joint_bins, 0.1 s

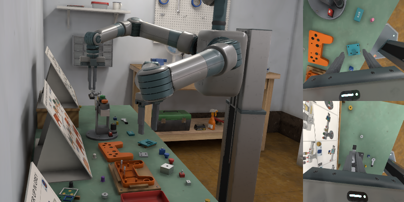R joints 106 34 -112 92 102 -77 132, 657 -212 170, 0 -1 -100, -98 -21 0, 11. L joints 76 46 -91 143 75 -91 -128, 373 187 73, 0 0 -100, -72 -70 0, 74. Torso joints 679. Base. Camera 478 1505 503, -8 -97 -22, -100 7 6

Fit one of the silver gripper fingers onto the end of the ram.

127 128 128 128 127 129 128 0 128 128 128 128 128 128 128 148 128 128 128 128
